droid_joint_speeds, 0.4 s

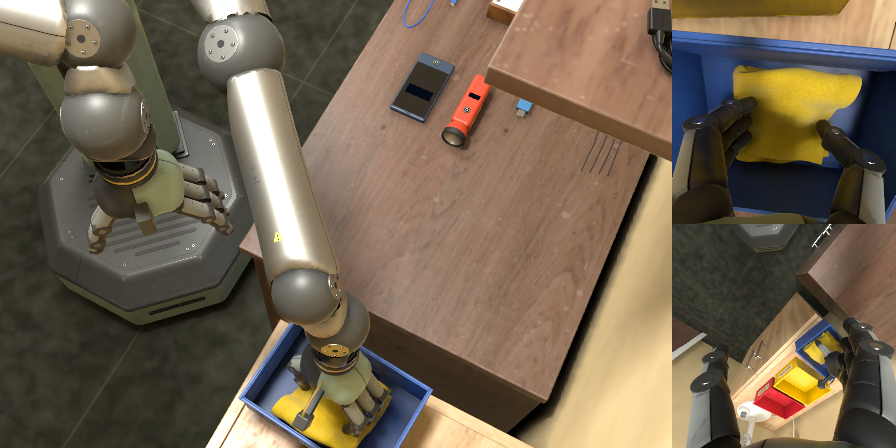R joints 120 -13 -113 64 -76 39 75, 550 104 1101, 0 0 -100, 0 100 0, 126, tips 0 -75 145, 23 74 147, 0 74 147, -23 74 147. L joints 80 6 -118 15 -60 26 150, 747 254 830, 15 -7 -99, -75 -65 -7, 73, tips 0 47 144, 23 -38 147, 0 -44 146, -23 -46 145. Torso joints 760. Camera 975 189 1927, -40 12 -91, 30 96 0

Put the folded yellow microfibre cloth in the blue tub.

[0.00, 0.00, 0.00, 0.00, 0.00, 0.00, 0.00, 0.00, 0.000, 0.000, 0.000, 0.000, 0.000, 0.000, 0.000, 0.000, 0.000, 0.000, 0.000, 0.000, 0.00, 0.00, 0.01, 0.00, 0.00, -0.01, -0.01, 0.56, 0.000, -0.051, 0.002, 0.000, 0.021, -0.003, 0.000, 0.032, 0.003, 0.000, 0.035, 0.003, 0.000]
